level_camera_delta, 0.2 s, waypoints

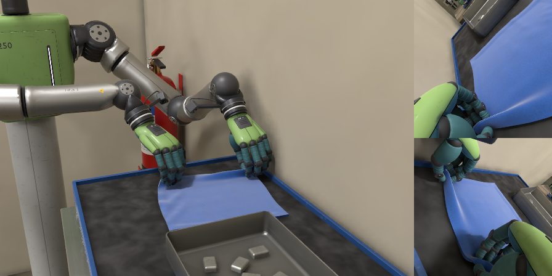R -92 422 912, 7 100 -5, 77 -8 -63, 10, tips 17 41 120, 21 63 123, 4 68 124, -12 68 122, -27 70 109. L 96 422 944, 16 99 -2, -34 7 94, 12, tips 17 -39 120, 21 -64 123, 4 -69 124, -12 -69 122, -28 -70 109. Camera 1396, 0 34 94, 100 1 0

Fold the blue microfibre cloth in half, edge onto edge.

R503501497500500500492t500504499i500495499m500495499r500495500l500495500 L501502497500500500501t499505502i500500501m500502500r500505500l500505500
